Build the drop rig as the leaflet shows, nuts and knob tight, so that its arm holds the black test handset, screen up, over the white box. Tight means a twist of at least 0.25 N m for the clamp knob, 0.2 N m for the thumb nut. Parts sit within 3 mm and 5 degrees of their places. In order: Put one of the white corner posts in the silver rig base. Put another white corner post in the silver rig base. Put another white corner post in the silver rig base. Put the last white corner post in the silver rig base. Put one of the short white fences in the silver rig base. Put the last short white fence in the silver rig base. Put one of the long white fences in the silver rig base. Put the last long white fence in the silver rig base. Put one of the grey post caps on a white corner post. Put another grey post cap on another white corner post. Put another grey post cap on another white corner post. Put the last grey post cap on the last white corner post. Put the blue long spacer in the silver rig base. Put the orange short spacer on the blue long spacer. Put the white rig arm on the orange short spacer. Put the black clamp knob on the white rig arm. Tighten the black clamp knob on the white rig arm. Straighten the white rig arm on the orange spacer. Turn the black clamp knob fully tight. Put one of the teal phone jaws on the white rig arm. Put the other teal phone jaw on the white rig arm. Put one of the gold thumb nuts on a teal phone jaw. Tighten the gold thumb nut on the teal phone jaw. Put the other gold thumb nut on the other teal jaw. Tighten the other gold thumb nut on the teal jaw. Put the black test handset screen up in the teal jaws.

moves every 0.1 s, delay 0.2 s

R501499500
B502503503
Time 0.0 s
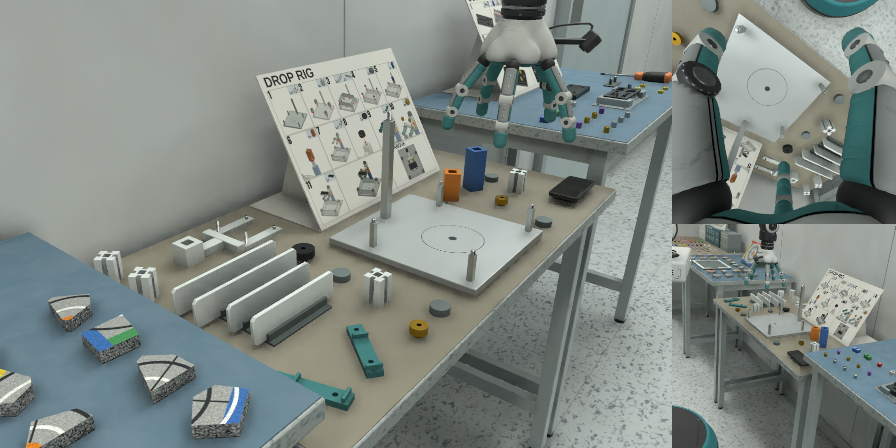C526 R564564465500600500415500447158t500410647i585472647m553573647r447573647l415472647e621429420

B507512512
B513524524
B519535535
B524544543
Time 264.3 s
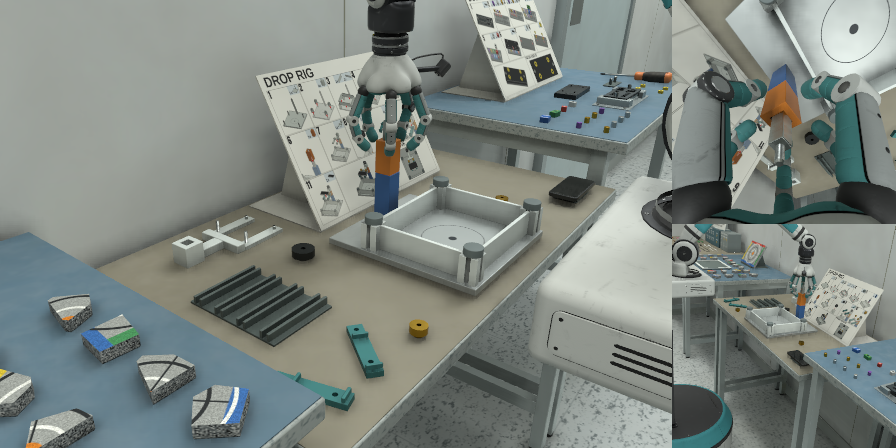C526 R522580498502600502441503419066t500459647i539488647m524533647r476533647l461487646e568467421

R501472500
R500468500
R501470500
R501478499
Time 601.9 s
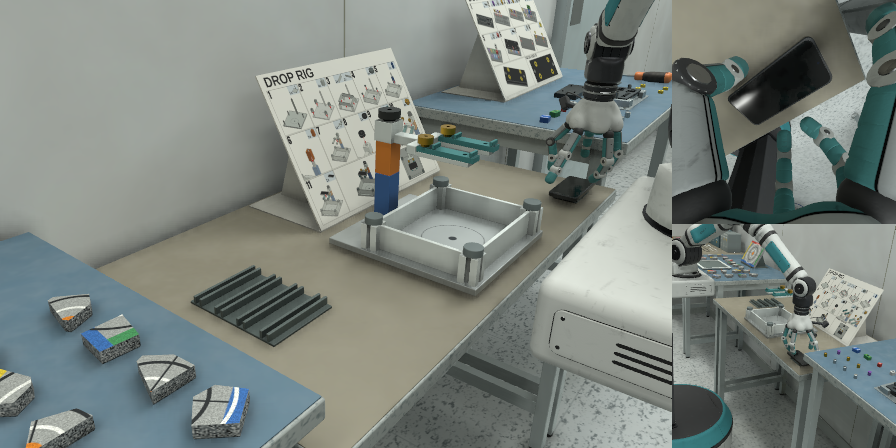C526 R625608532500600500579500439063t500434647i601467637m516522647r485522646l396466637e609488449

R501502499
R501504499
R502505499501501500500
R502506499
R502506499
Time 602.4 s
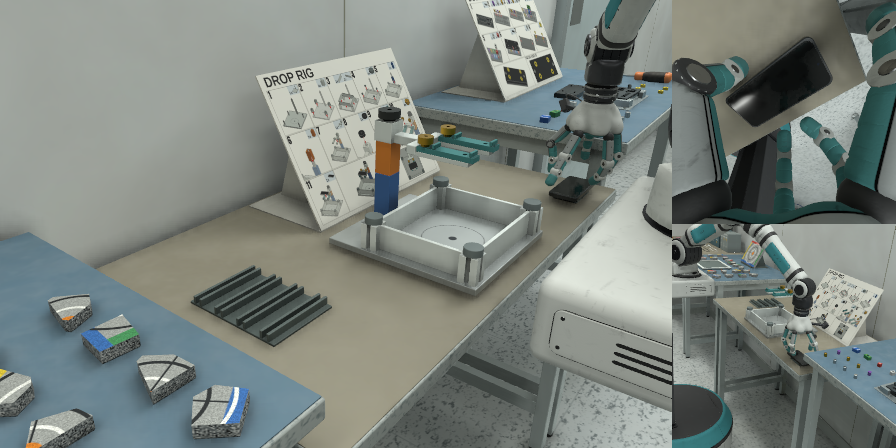C526 R626609532500600500579500439063t500434647i601467637m516522647r485522646l396466637e609489449

R501507499
R500508499
R500509499
R500509499
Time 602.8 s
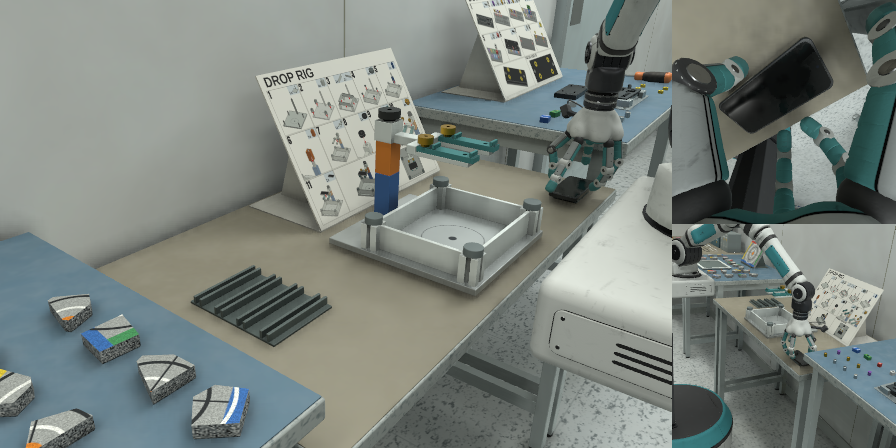C526 R626613532500600500578500438063t500434647i601467637m516522647r485522646l396466637e610490450

R500508499
R500505499
hold
hold
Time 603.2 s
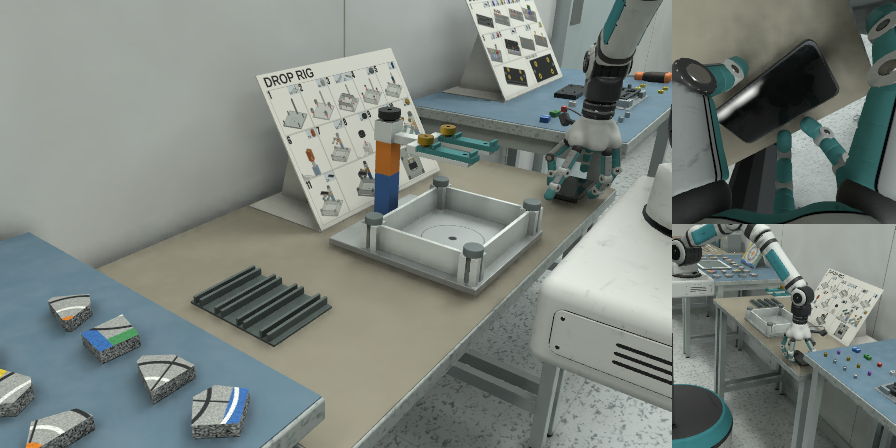C526 R626617532500600500578500438063t500434647i601467637m516522647r485522646l396466637e610493452

hold
Rt500510500m498497500r502497500
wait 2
Rt500504500m498497500r502497500
Rt500504499m498497500r502497500
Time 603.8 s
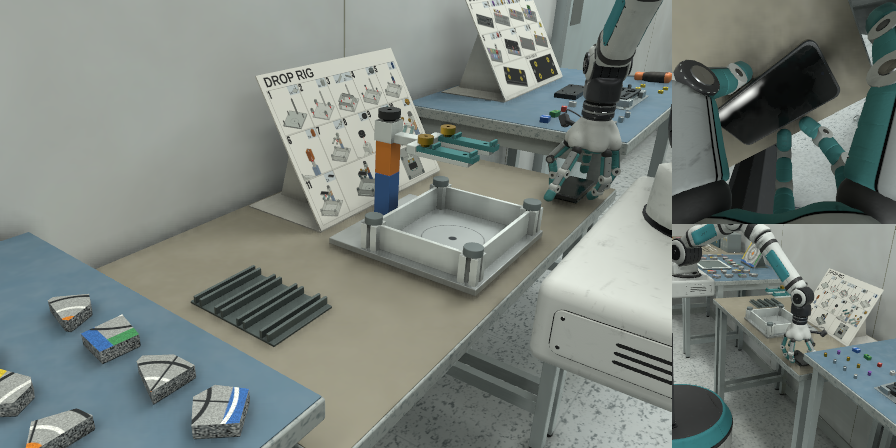C526 R626617532500600501578501438056t500442647i601467637m515520647r486520647l396466637e610493452

Rt500504499m498497500r502497500
Rm498497500r502497500
Rt500502500m498497500
Rr501497500
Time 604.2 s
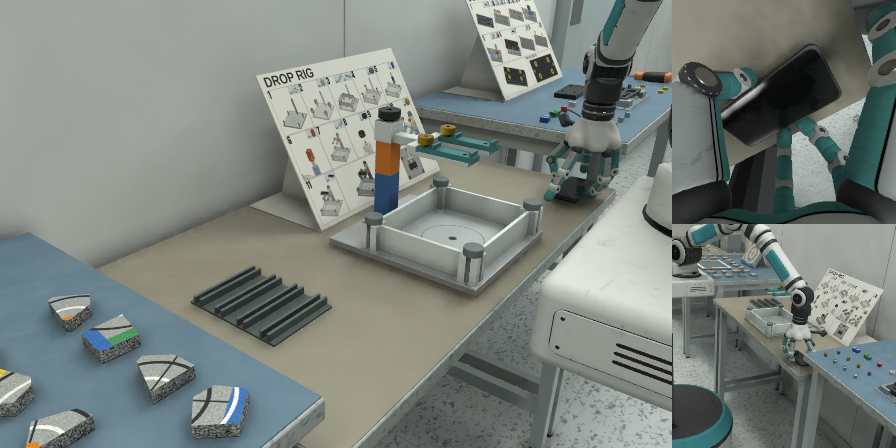C526 R626617532500600501578500438049t500446646i601467637m513517647r488517647l396466637e610493452

Rt500501501m498497500r501496500
hold
Rm498497500
Rr501496500
R500498499
R500496499
R500493500
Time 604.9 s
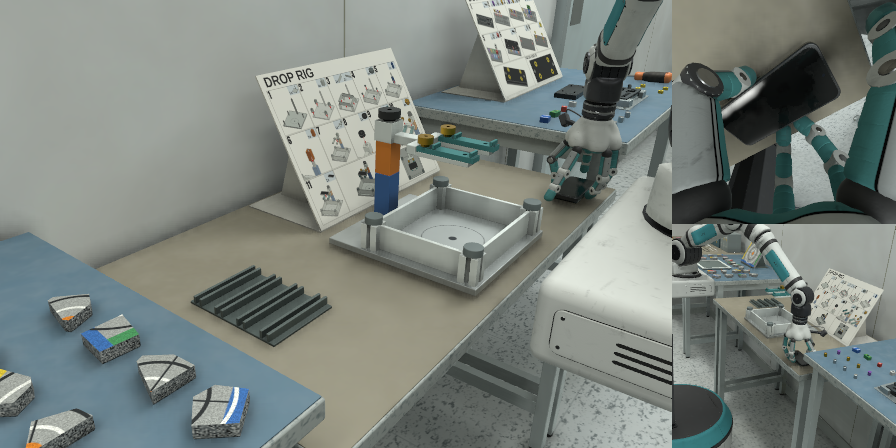C526 R626617532500600501578501438047t500444647i601467637m511515649r489515649l396466637e610493452

R500491501
R500491500
R500492498
R499494498
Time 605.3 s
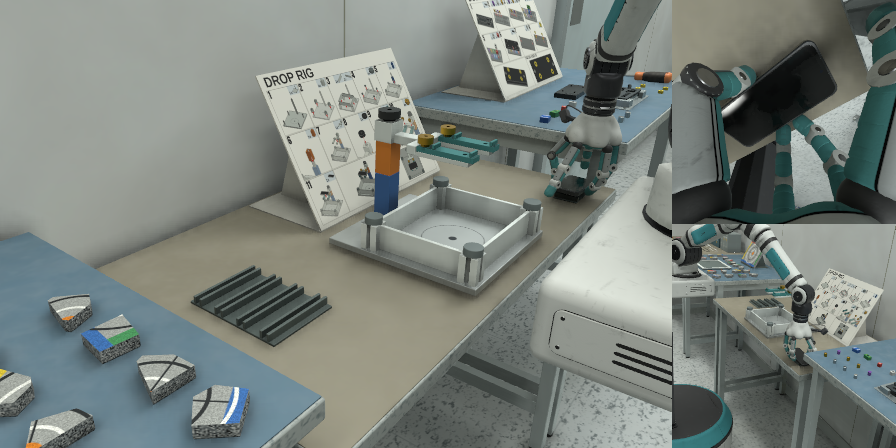C526 R626614533500600501578501438046t500444647i601467637m510515648r489515649l396466637e610492451

R499495499
hold
hold
hold
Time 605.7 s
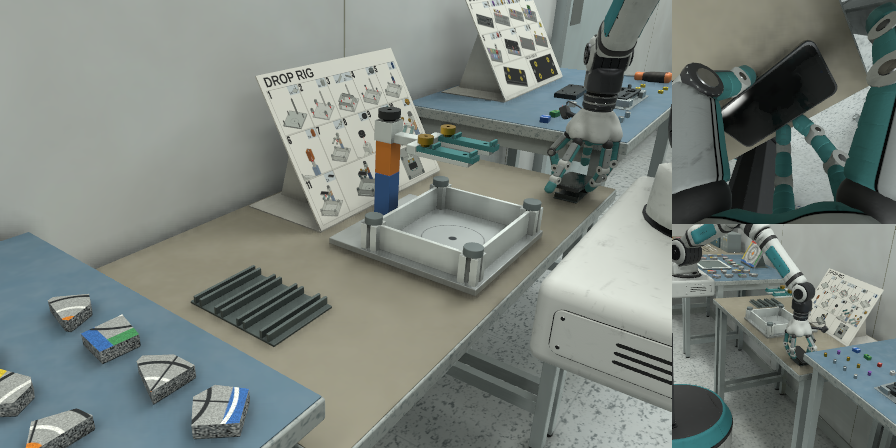C526 R626612533500600500578500438046t500444647i601467637m510515648r489515649l396466637e610491451

R501499499t500502499m496493497r505495497l501500501
R501500499t500503498m495491495r506494496
R501502499t500505497m495490495r507494496
R500503498t500508497m496491495r505494496l501501501
R500503498t500511498m496491495
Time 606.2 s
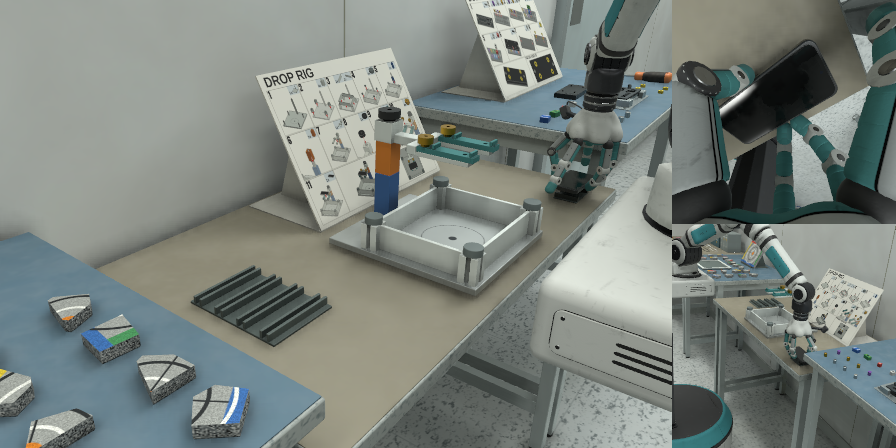C526 R626613533500600501578500438043t500442646i601467637m508512647r492512647l397466638e610491451

R500504499t500514499m497492495r501495497
R499504499
R499504499
R499502499t500503501m500499500r498499500
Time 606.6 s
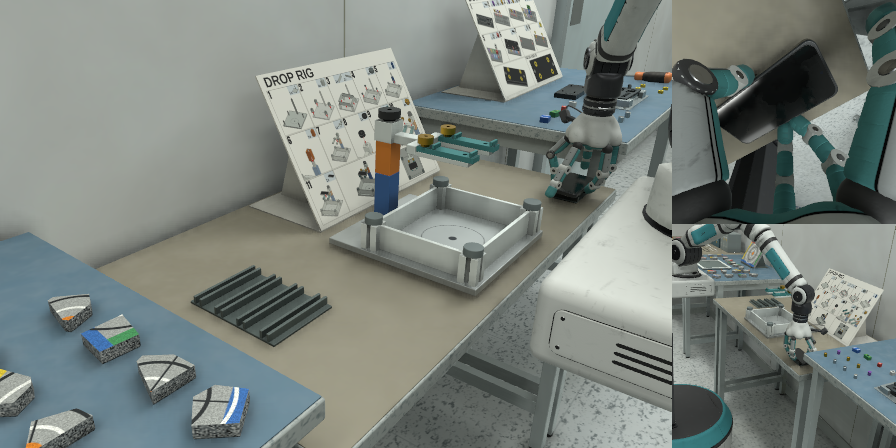C526 R626615533500600500578500438041t500443646i601467637m508512647r493512647l398467638e610492451

R500501499t500505502m501498500r497498500l499499499
Rt500507502r496497500
Rt500510501m501496499r496496499
Rt500512500m501495499r497495499
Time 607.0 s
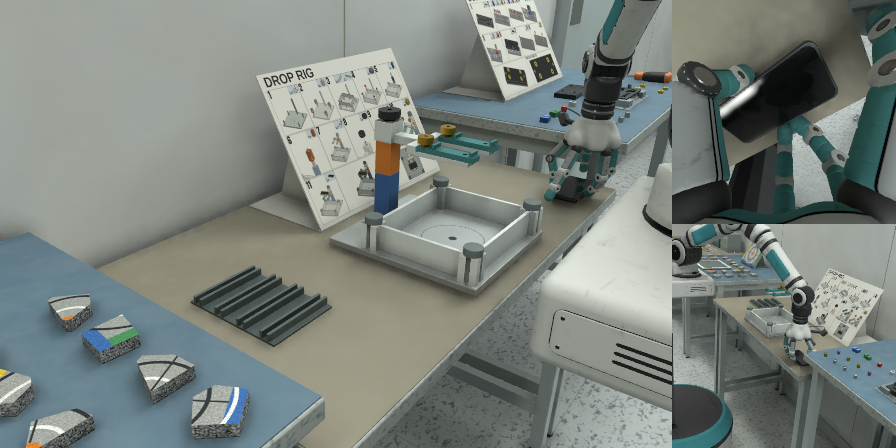C526 R626616533500600501578500438043t500442648i601467637m508513647r491513647l398467639e610493452

Rt500513497m501493498r499494498l498499498
Rt500510497i495502504m501492497r501493497l496499497
Rt500508497i490503506m501490496r503492496l498500498
Rt500508496i489503506m501489495r504491495l497499498
Rt500510497i489503505m501489495r505492496
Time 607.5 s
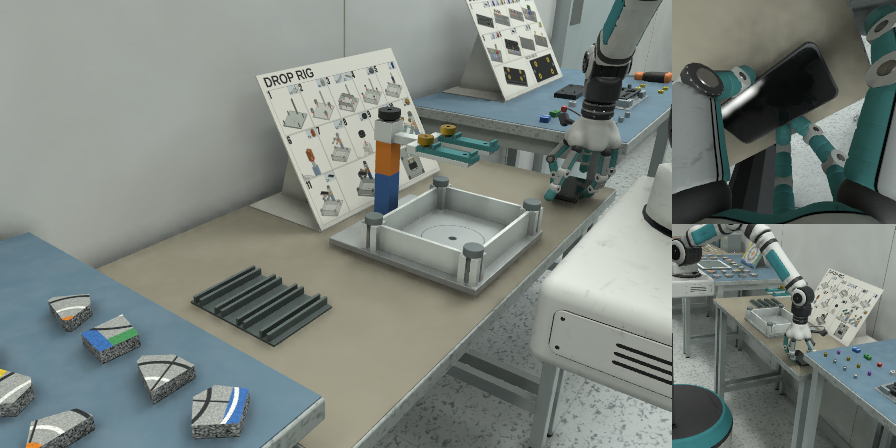C526 R626616533500600501578501438043t500443647i599468639m508513647r490512647l399467639e610493452

Rt500514497i491503504m499490495
Rt500517498i493503503m497492496r503494497l499500499
Rt500517499i494502502m495494497r501495498
Rt500516500m493495497r500495498l502501501
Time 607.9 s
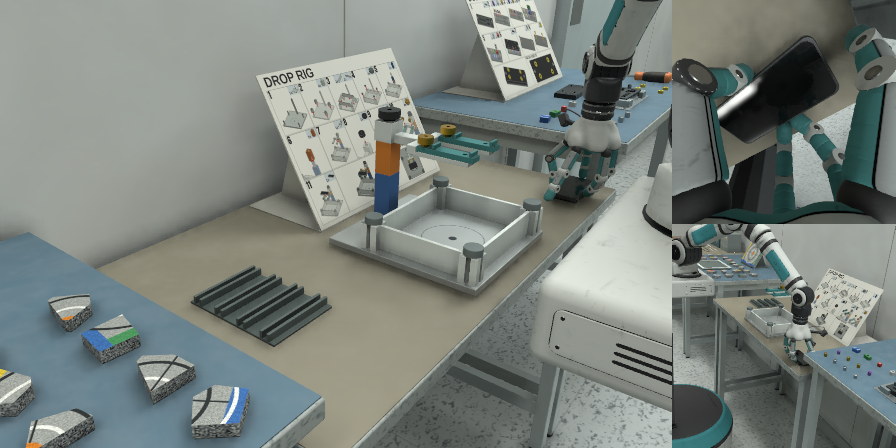C526 R626617533500600500578500438041t500441645i586472645m510510646r493511646l397466638e610493452

hold
hold
Rt500502500i497501500m501498499r500498499l502501501
Rt500503499m502497498r500497498l506502504
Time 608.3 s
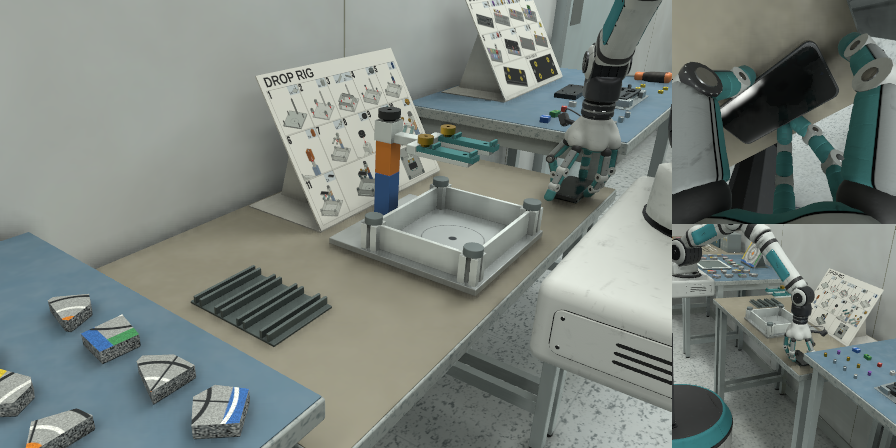C526 R626616533500600501578500438042t500444647i582473646m507513647r491513647l399467639e610493452

Rt500504498i497501500m503496498r501496497l507502504
Rt500507498i496501500m503495498r501495497l506502503
Rt500509498i496501500m502494498r501494497
Rt500512499i496501500m500493498r500493498l504501501
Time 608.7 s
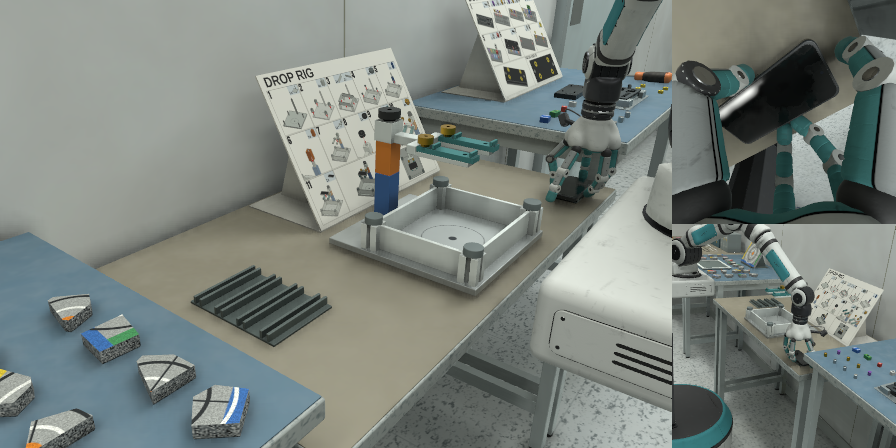C526 R626617533500600500578500438043t500442646i578475647m509512647r492512646l405469642e610493452

Rt500514499i496501500m498493498l504501502
Rt500515500i497501500m497494499r499492499l505501502
hold
hold
hold
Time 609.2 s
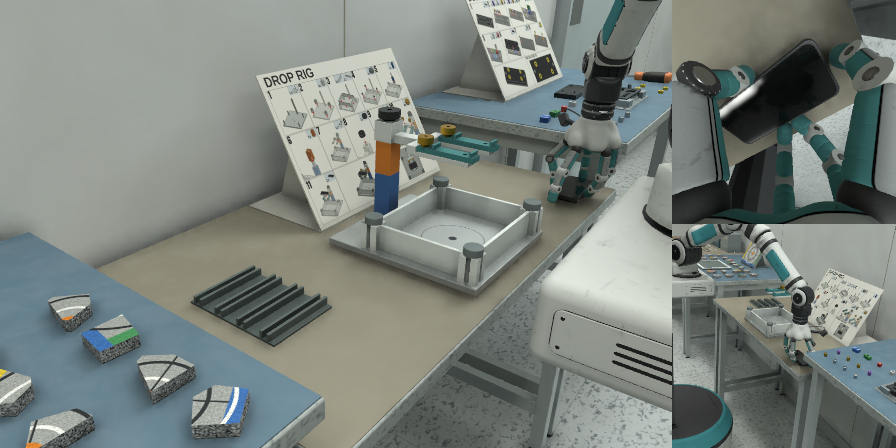C526 R626616533500600501578500438042t500443647i573476647m509512648r492512647l410471644e610493452

Rt500502499i494502500m500499499r500499499l503501501
Rt500503498m501500499r499500499l506502502
Rt500504497i494502500m503501499r498500499
Rt500507497i492503500l505502501
Rt500509498i490503501m502498498r499496498l504502501
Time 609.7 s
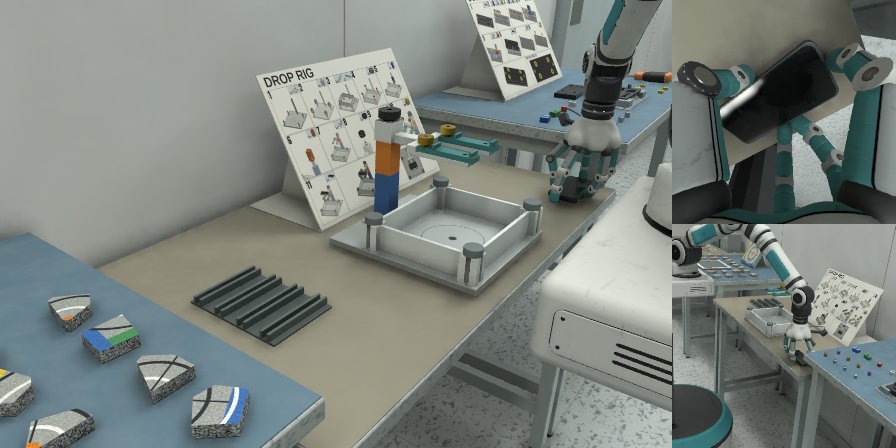C526 R626616533500600501578500438044t500443646i569478646m509514648r491514648l416472646e610493452

Rt500509500i489503501m499494497r501494497l504502501
Rt500509502i489502501m497491497r503491496l504501501
hold
hold
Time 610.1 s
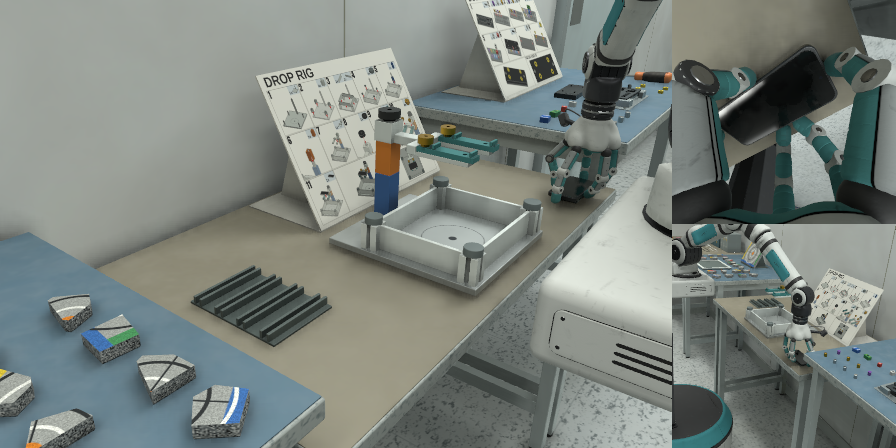C526 R626617533500600501578500438045t500445646i566480646m510515647r489514647l421474648e610493452

Rt500501499i497498500m498495498r505496498l503501500
Rt500502498i496498500m498493497r507497498
Rt500504498i495497500m498492497r507497498
Rt500507498i494498500m498491496r506496498l503501500
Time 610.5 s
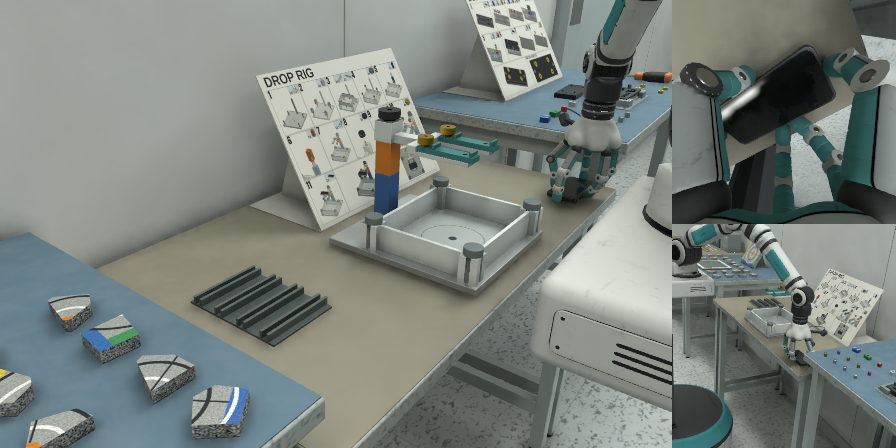C526 R626616533500600501578501438044t500443647i565479647m508513647r490513647l424475648e610493452

Rt500510499i494500500m499491496r503496498
Rt500513499i493502500r501495498l503501500
Rt500515500i493504500r498495498
Rt500514500i493505500r496496498l502501499
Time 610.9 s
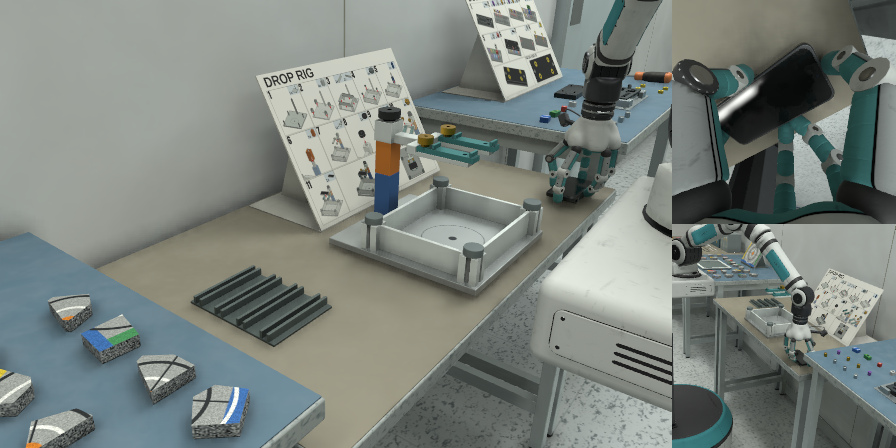C526 R626617533500600500578500438041t500442646i565477646m508512647r494512647l427476648e610493452

Rt500514500i492506500r493496499
Rt500515499i492505501m500490495
hold
hold
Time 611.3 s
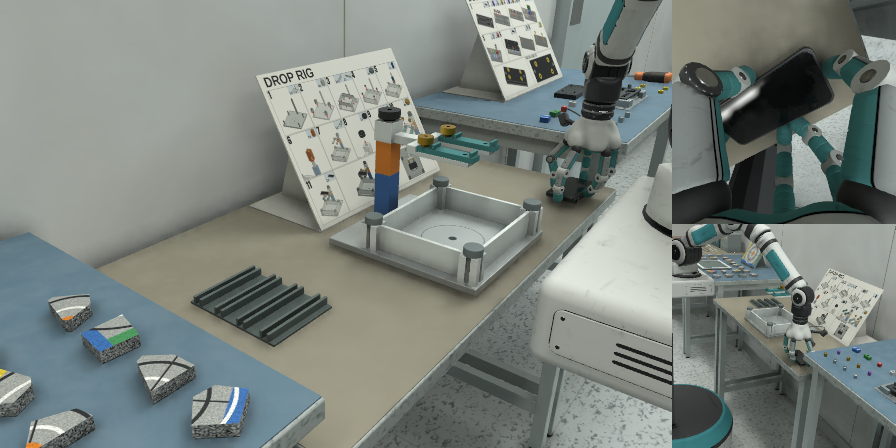C526 R626616533500600501578501438042t500444647i564481646m507513647r490513647l427476647e610493452

hold
R500498499
R501496499
R501494499
R500492499
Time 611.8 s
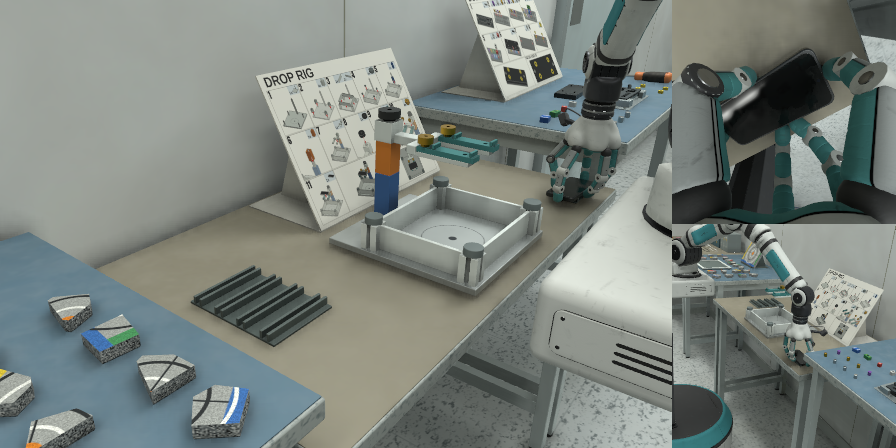C526 R626616533500600501578501438043t500445647i563483647m507514647r488513648l427477647e610493452

R499492499
R500492499
R501491499
R501491499
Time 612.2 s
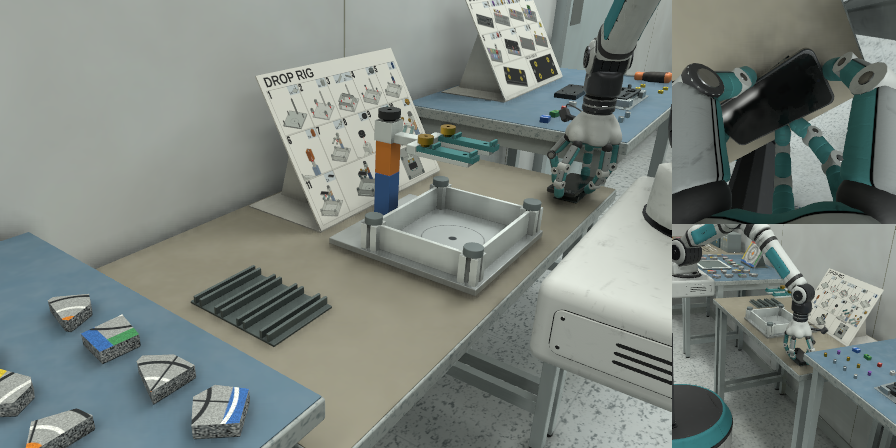C526 R626613533500600501578500438043t500445647i563483647m507514647r488513648l427477647e610491451

R500492499
R500494499
hold
hold
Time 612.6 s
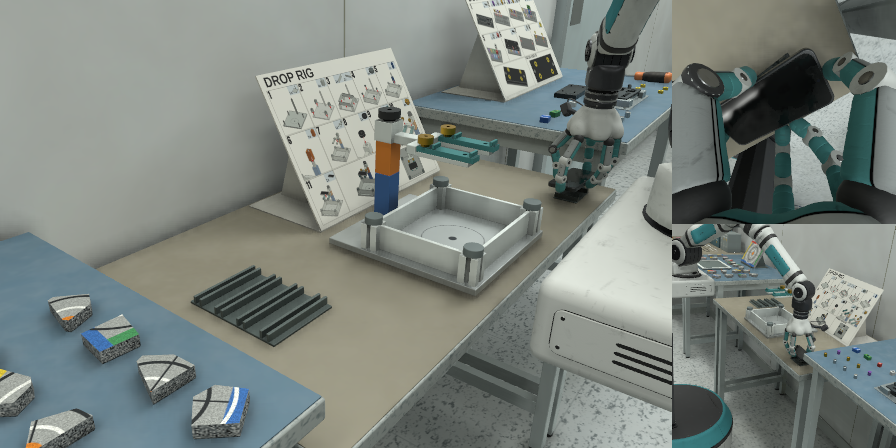C526 R626611533500600501578500438043t500445647i563483647m507514647r488513648l427477647e610490450

hold
R499496498
R497492497
R495486495
R494482493
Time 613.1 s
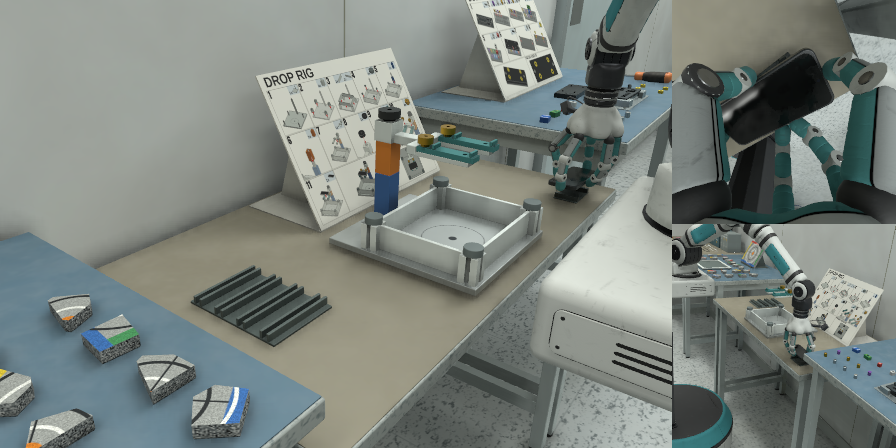C526 R626610532500600501578500438043t500445647i563483647m507514647r488513648l427477647e609489450

R492476492500499500500
R491473491
R489472490
R487473489
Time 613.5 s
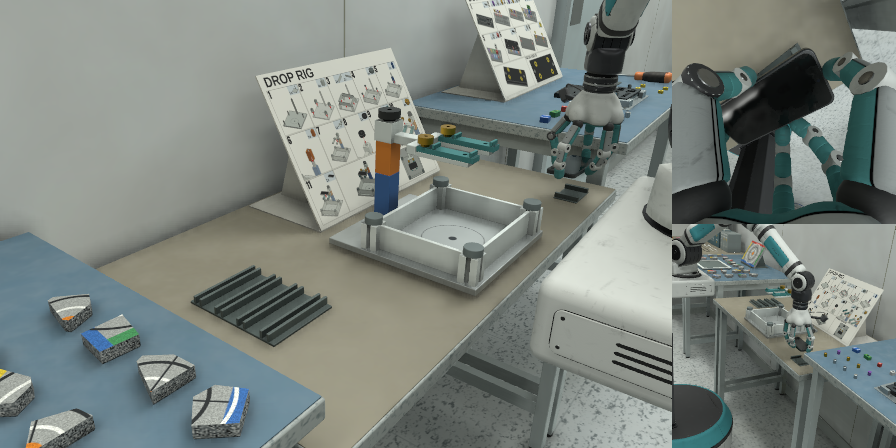C526 R623602530500600501579500439043t500445647i563483647m507514647r488513648l427477647e608484446

R484475487499499500500
R480476485
R478476485
R479476484
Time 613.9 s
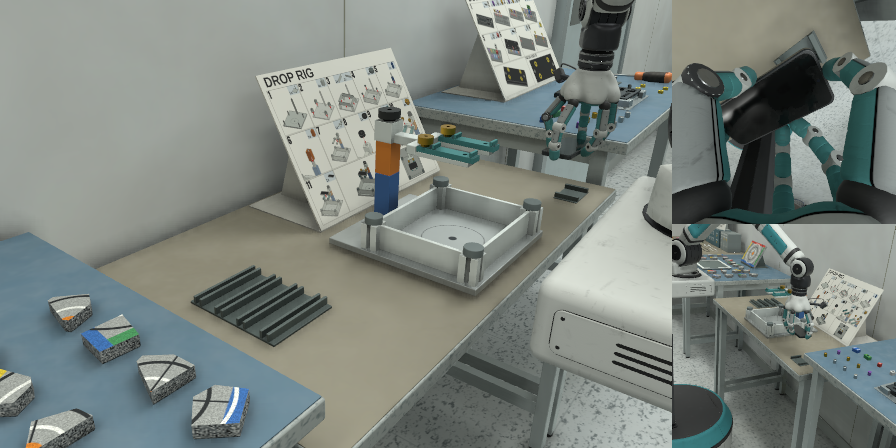C526 R617591525500600500579500439043t500445647i563483647m507514647r488513648l427477647e604476439

R480475483500499501500
R481473482
R480473482
R480475483
